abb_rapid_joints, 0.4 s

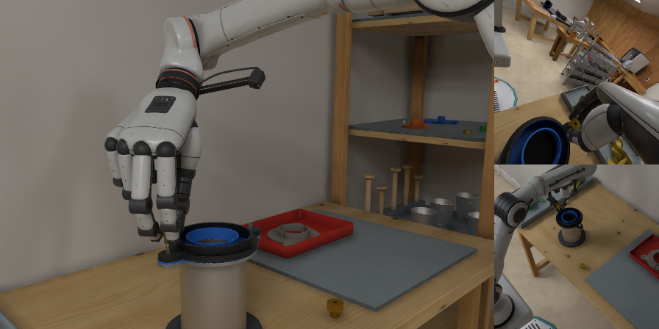R joints -10 35 69 -2 114 -154, 595 225 196, -2 3 -100, -55 83 4, 18, tips 21 46 177, 34 86 178, 8 86 177, -14 61 79, -31 59 72. Torso joints 505. Base. Camera 27 574 404, 74 -64 -18, -65 -76 0
MoveAbsJ [-10.4,34.7,69.4,-1.8,113.8,-154.2], vmax, fine, tool0;
g_MoveTo 18.2;
Set_thumb [21.2,46.2,176.6];
Set_index [33.7,85.5,178.4];
Set_middle [8.4,85.8,177.1];
Set_ring [-14.0,61.2,79.5];
Set_little [-31.2,59.4,72.2];
Set_torso [505.4];
Set_base [0.0,0.0,0.0];

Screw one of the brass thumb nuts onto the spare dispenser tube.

MoveAbsJ [-10.7,34.6,69.6,-1.5,113.3,-153.8], vmax, fine, tool0;
g_MoveTo 3.4;
Set_thumb [23.2,60.3,172.7];
Set_index [32.1,77.0,175.8];
Set_middle [8.3,81.3,175.4];
Set_ring [-14.1,61.5,79.2];
Set_little [-30.7,59.4,72.2];
Set_base [0.1,-0.1,0.0];
